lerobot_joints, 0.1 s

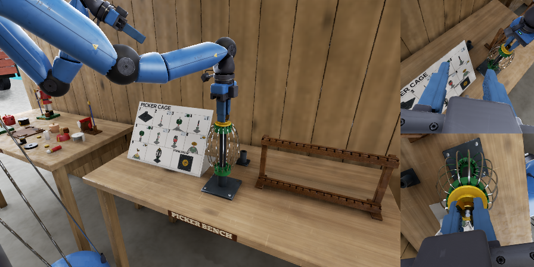R joints 8 43 58 0 -100 66, 667 -297 1051, 0 0 -100, -96 -28 0, 19. L joints -24 22 136 4 -106 -2, 529 3 1315, 69 -38 -61, -47 -88 0, 49. Torso joints 831. Base. Camera 149 -827 1309, 56 72 -40, 78 -62 -3
{"right_j1.pos": 7.9, "right_j2.pos": 42.8, "right_j3.pos": 57.5, "right_j4.pos": -0.1, "right_j5.pos": -100.4, "right_j6.pos": 66.1, "right_grip.pos": 20, "left_j1.pos": -23.7, "left_j2.pos": 21.7, "left_j3.pos": 136.4, "left_j4.pos": 3.8, "left_j5.pos": -106.0, "left_j6.pos": -1.5, "left_grip.pos": 52, "t1.pos": 830.9, "forward.pos": 0.0, "left.pos": 0.0, "turn_left.pos": 0.0}

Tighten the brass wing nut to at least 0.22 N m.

{"right_j1.pos": 8.0, "right_j2.pos": 42.8, "right_j3.pos": 57.6, "right_j4.pos": 0.2, "right_j5.pos": -100.4, "right_j6.pos": 66.1, "right_grip.pos": 57, "left_j1.pos": -23.7, "left_j2.pos": 21.7, "left_j3.pos": 136.4, "left_j4.pos": 3.9, "left_j5.pos": -106.0, "left_j6.pos": -1.5, "left_grip.pos": 52, "t1.pos": 831.0, "forward.pos": 0.0, "left.pos": 0.1, "turn_left.pos": 0.0}
